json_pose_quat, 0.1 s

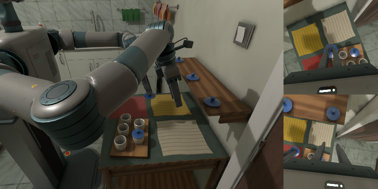R 694 -228 1087, 30 0 -95, 1 -100 0, 47. L 614 -8 992, 31 -6 -95, -22 -98 -1, 17. Base. Camera 525 -715 1437, 6 84 -54, 100 -8 -2
{"right": {"position": [0.694, -0.228, 1.087], "rotation": [0.000, -0.988, -0.007, -0.154], "gripper": 0.047}, "left": {"position": [0.614, -0.008, 0.992], "rotation": [0.014, 0.981, -0.110, 0.158], "gripper": 0.017}, "base": [0.000, 0.000, 0.000]}

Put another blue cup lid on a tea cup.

{"right": {"position": [0.745, -0.228, 1.110], "rotation": [-0.002, -0.987, -0.003, -0.158]}, "left": {"position": [0.580, -0.046, 0.955], "rotation": [0.019, 0.980, -0.122, 0.155], "gripper": 0.013}}
